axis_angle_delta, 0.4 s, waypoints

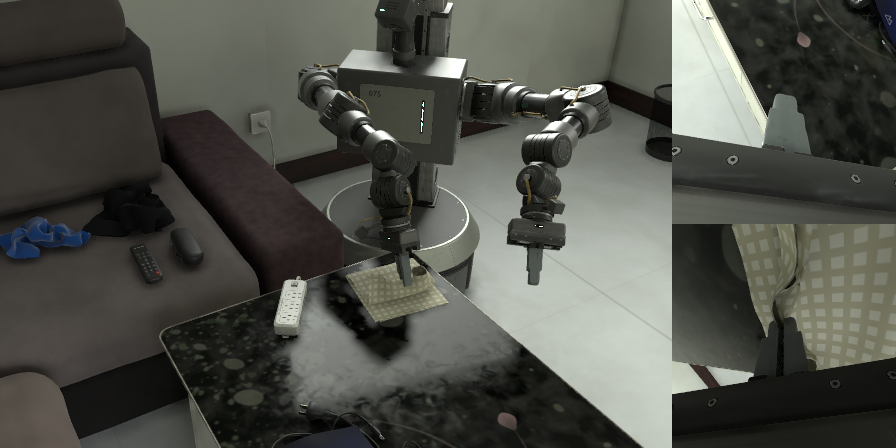R 698 140 48, 34 28 -90, -70 -57 -44, 3. L 772 413 159, 76 7 -64, 14 -99 7, 0. Camera 2007 321 1026, -82 -22 -53, -26 97 0

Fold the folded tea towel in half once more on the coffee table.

right position: 0.9 0.8 1.0; rotation: 0.62 -0.79 0.00 3.9; gripper: 2.8
left position: 0.0 0.0 -0.1; gripper: 0.1
